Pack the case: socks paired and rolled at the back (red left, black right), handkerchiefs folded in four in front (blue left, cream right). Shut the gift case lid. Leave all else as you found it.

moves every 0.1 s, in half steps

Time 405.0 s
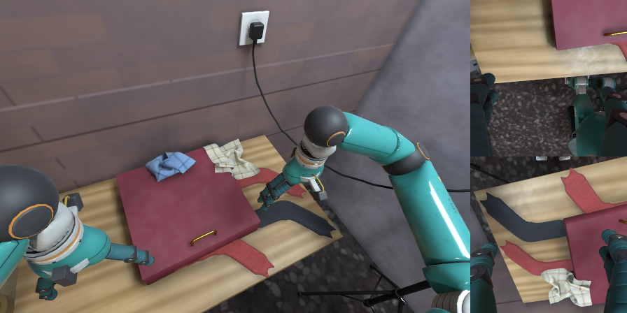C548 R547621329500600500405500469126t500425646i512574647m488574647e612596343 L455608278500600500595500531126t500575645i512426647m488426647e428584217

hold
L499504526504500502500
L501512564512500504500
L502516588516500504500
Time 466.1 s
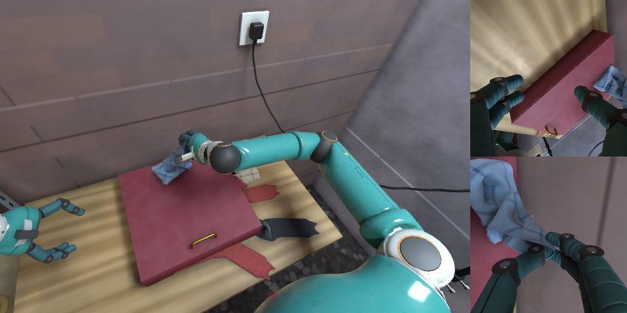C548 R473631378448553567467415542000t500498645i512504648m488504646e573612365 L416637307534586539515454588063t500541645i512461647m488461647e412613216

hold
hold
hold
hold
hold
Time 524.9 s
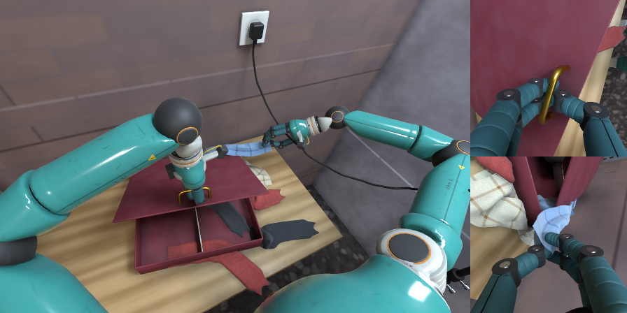C548 R539638392418557502443418501000t500499645i512503647m488502645e648597348 L488615323505600509546505412000t500502642i512504643m488504644e428582277

R478498492500480500500m500477486 L502498492498492498500
R478498492500480500500 L502498494500494498500
R478498492500478500500 L500498494500494500500
R478498492500478500500 L500498494500492500500
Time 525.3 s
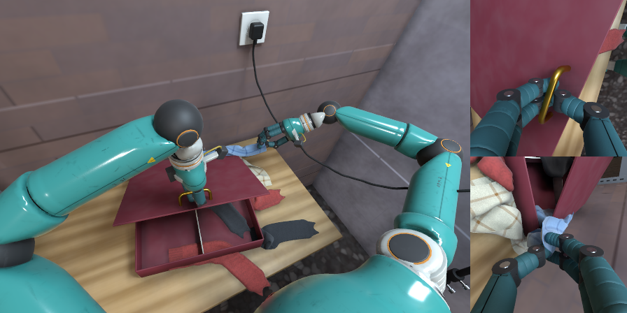C548 R535638390419557489443418492000t500499645i512503647m488502645e643601353 L488615322504600509550505414000t500502642i512504643m488504644e428582276

R478496492500480500500e472510521 L502498494498492498500
R478496492500480500500e470506521 L502498494498492498500
R480496492500480500500 L502500494500492498500
R482498492498480500500m500478487 L502500494500494498500
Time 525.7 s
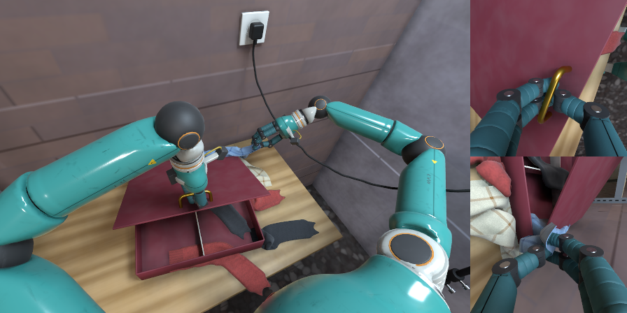C548 R530637387422557476445418484000t500499645i512503647m488501645e636603357 L489615321504600509555505416000t500502642i512504643m488503644e428582276

R488496496500488500500
hold
L500498498
hold
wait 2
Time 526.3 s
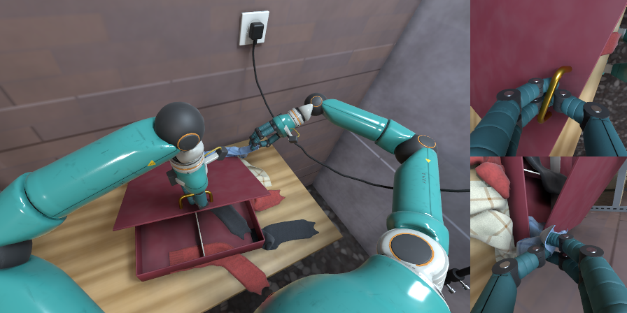C548 R528637387423557472446418481000t500498645i512503647m488501644e634604359 L489615321504600509555505417000t500502642i512504643m488503644e428581276

hold
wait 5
L500500498500492500500
L500500498500486500500
L500498500500486498500
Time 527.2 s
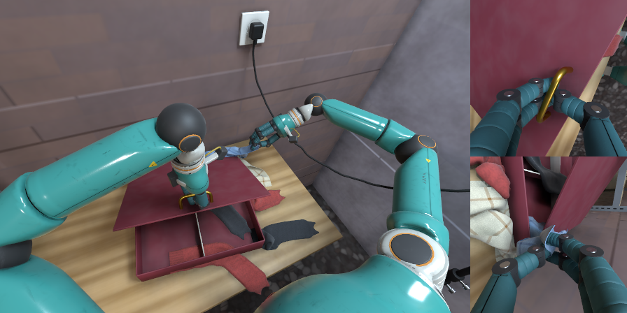C548 R528637387423557472446418481000t500498645i512503647m488501644e634604359 L489615321503600509560506420000t500502642i512504643m488503644e428581276

L500498500498486498500
L500498500498486498500
L500498500500484498500
L500498500500484498500
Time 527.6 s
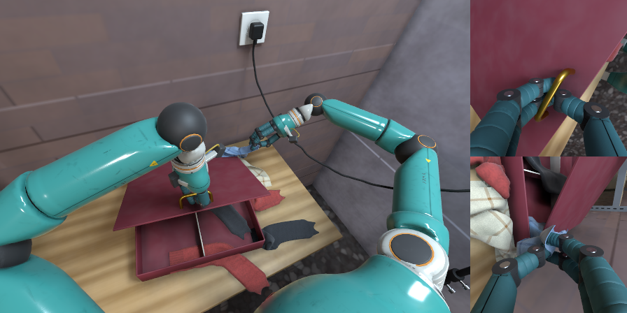C548 R528637387423557472446418481000t500498645i512503647m488501644e634604359 L489615321502600509567505426000t500502643i512505643m488502644e428580276

L500500498500486498500
hold
hold
L498492508498508494500
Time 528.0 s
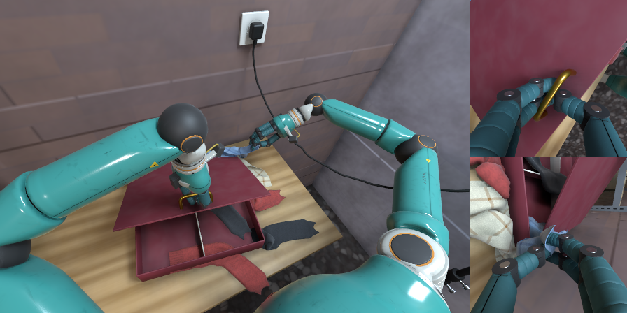C548 R528637387423557472446418481000t500498645i512503647m488501644e634604359 L489615321502600510570506429000t500502643i512505643m488501644e428580276

L496486514496522492500
L496484518496528490500e500504502
R500500500 L496484522498528490500
L491472530498524494500e508492508
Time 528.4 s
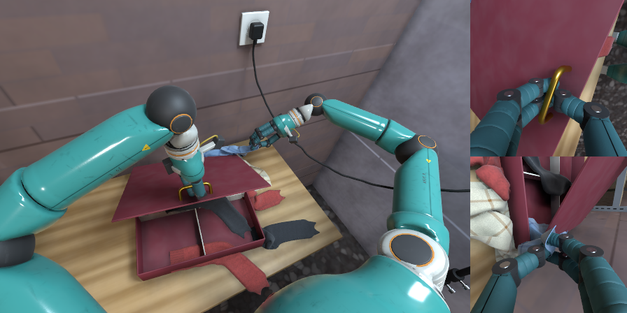C548 R528637387423557472446418481000t500498645i512503647m488501644e634604359 L488611325510599506552500415000t500502642i512504643m488505643e429581277

L489460538498522496500e518472508
L487454544500522498500e524458507
L487454544500522500500e528454507
L485456548500522500500e532458513
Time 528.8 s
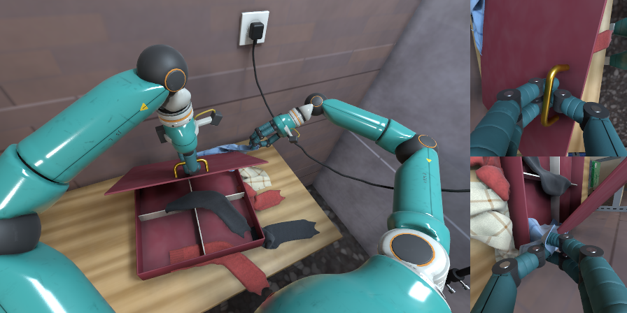C548 R528637387423557472446418481000t500498645i512503647m488501644e634604359 L485601334511599503537499407000t500501642i512504643m488505643e434573279

L485460548500522500500t500478485i500517489m500516490e536472521
L485460550500514500500t500483489i500513492m500512493e540472521
L483462552498506500500t500481488i500515491m500514492e543472525
L485464554498500500500t500478485i500517489m500516490e545478531
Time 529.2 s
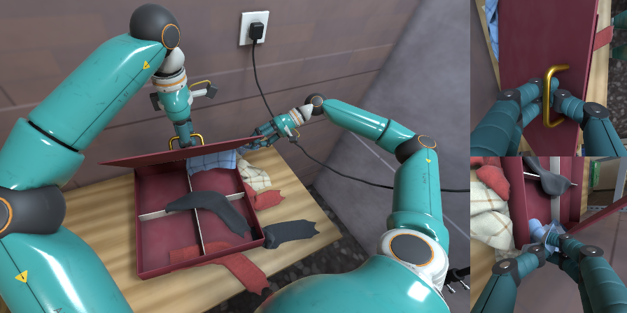C548 R528636387423557473446418481000t500498645i512503647m488501644e634604359 L481592345512599500529497404000t500501642i512504644m488505643e442567284

L487470550498500500500t500477483i500519488m500518488e547486533
L491482530
L498494510500500500500t500477483
hold
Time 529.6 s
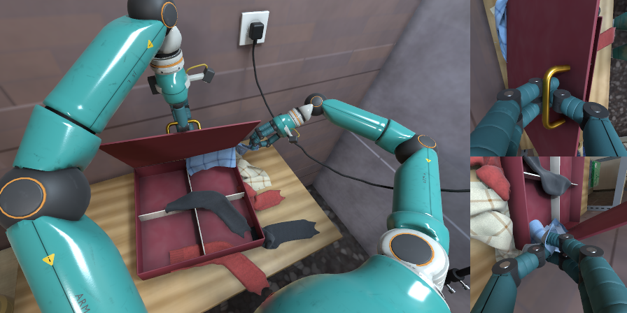C548 R528637387423557472446418481000t500498645i512503647m488501644e634604359 L480589350513599499528496404000t500501642i512504644m488505643e449565288

hold
Lt500477484
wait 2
Rt500529479i500474484m500481489
Rt500513490i500490492m500495496
Rt500488499i500512498m500515501
Rt500476500i500517499m500520502
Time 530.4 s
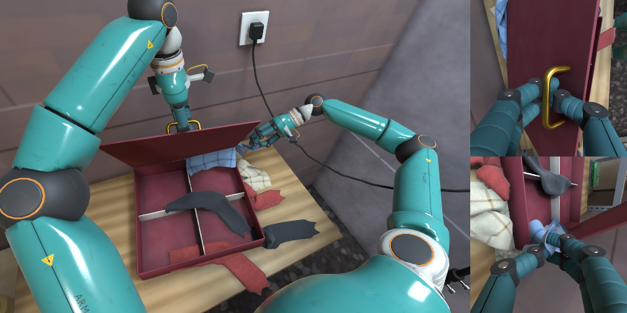C548 R528637387423557472446418481000t500498643i512504645m488502643e634604359 L480589350513599500529496404000t500500642i512504643m488505643e449565288

Rt500473502i500523501m500526504
Rt500478502i500519501m500521503
Rt500492501i500509501m500510501
Rt500499500m500502500
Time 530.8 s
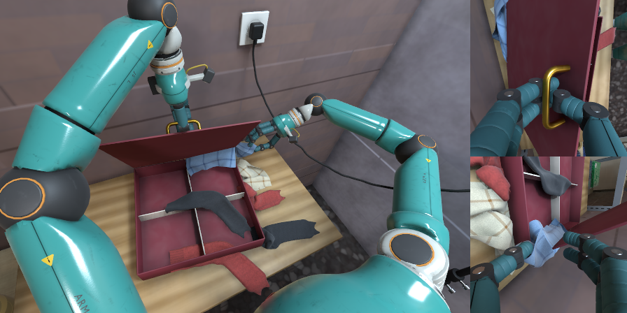C548 R528637387423557472446418481038t500471645i512526646m488526647e634604359 L480589350513599500529496404000t500500642i512504643m488505643e449565288

R506498496500502502500t500502500i500499500
R524494489498508506500t500502500i500499500
R538490481498514510500
R543486477498516510500
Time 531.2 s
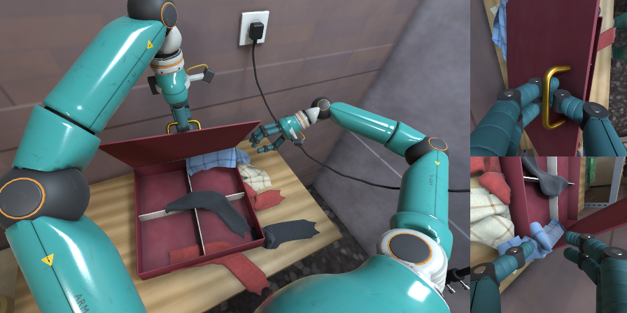C548 R533636385419554476448416485037t500473645i512526647m488527647e641603355 L480589350513599500529496404000t500500642i512504643m488505643e449565288

R536488479496514508500
R518494488
R504498498500502502500
hold
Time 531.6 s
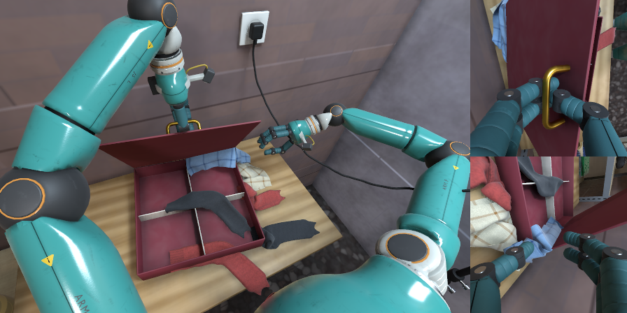C548 R537634382416551481451414489037t500473645i512526647m488527647e647599349 L480589350513599500529496404000t500500642i512504643m488505643e449565288

hold
R491480462498512504500t500501500i500499500m500499500
R480462426498524508500t500508498i500494499m500494499
R476456411500528508500t500503500i500497500m500497500
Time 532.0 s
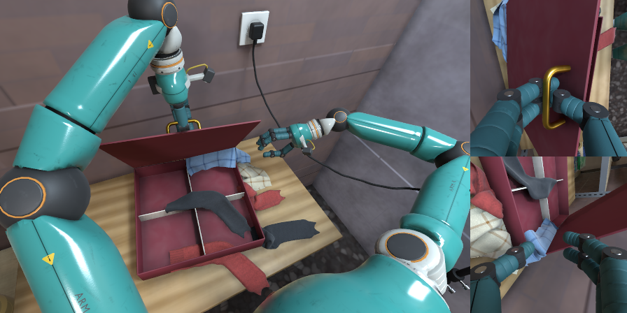C548 R535630374413548489452412494033t500475645i512525646m488525647e651595345 L480589350513599500529496404000t500500642i512504643m488505643e449565288

R474458417500528508500t500504500i500495500m500495500
R469466437500522508500t500503501i500496500m500496500
R465476459500516508500t500504500i500495500m500495500
R459482473500512506500t500504500i500496500m500495500
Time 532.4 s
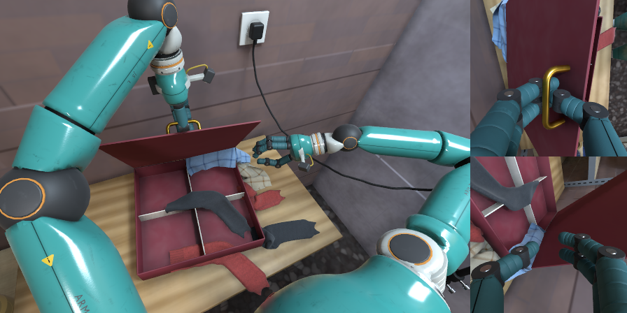C548 R529622361410543504457410501023t500480645i512519646m488520646e654590341 L480589350513599500529496404000t500500642i512504643m488505643e449565288

R457482475500512506500t500505500i500496500m500496500
R457482475500512506500t500502500i500499500m500498500
R457480475500514506500t500509497i500493498m500493498
R455480477500514506500t500501500i500499500m500499500
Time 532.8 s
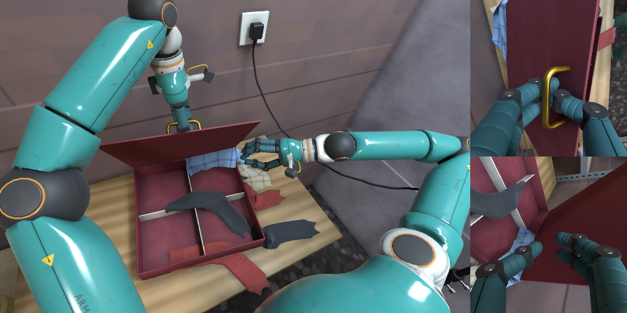C548 R520619356409540511460408504016t500484645i512516646m488516646e647594348 L480589350512599500529496404000t500500642i512504643m488505643e449565288

R456476485500510504500t500509497i500493498m500493498
R462476495t500498501i500501501m500501501
R464478501t500506498i500495499m500495499
R464480503t500495502i500502501m500502501
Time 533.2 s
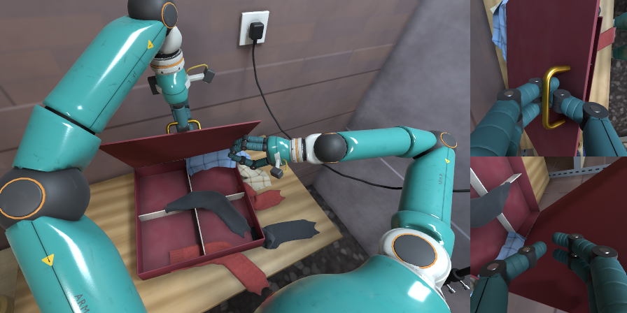C548 R510613354409538516462408506006t500489644i512512646m488512646e637597356 L480589350512599500529496404000t500500642i512504643m488505643e449565288

R474486501i500502501m500502501
Rt500495502
R500500500
hold
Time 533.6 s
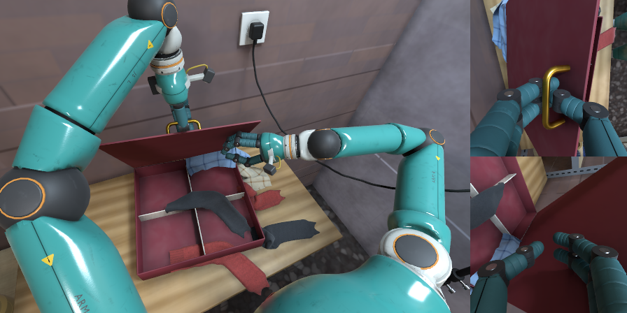C548 R507611354409538516462408506011t500485645i512513646m488513646e633598359 L480589350513599500529496404000t500500642i512504643m488505643e449565288

Lt500480486i500515490m500514491
L498500504t500494497i500502498m500501498
L496498510t500508503i500491502m500491503
L496500510t500511503i500488502m500488503
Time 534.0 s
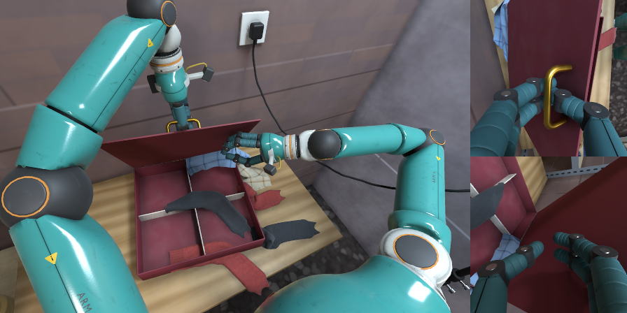C548 R507611354409538516462408506012t500485645i512514646m488514647e633598359 L480589351513599500529496404000t500502642i512501644m488502644e450565289

L498500506t500519503i500482502m500481503
L498488502t500518503i500483502
L496472500t500514503i500487502m500484502
L496464498i500494501m500493501
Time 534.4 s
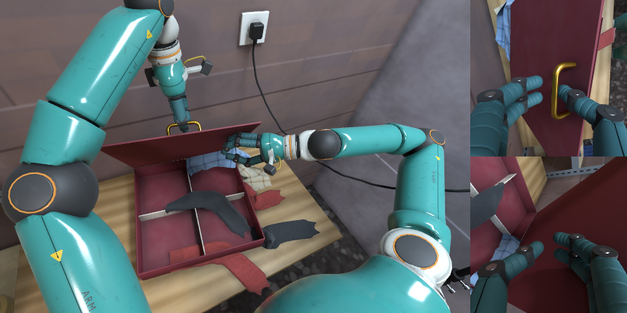C548 R507612354409538516462408506012t500485645i512514646m488514647e633598359 L479586352513599500529496404017t500519645i512485646m488485646e452564289

L496464500e524474497
L496464500e530466493
L496462498t500499500e530462489
L479472478504490502500e489470466
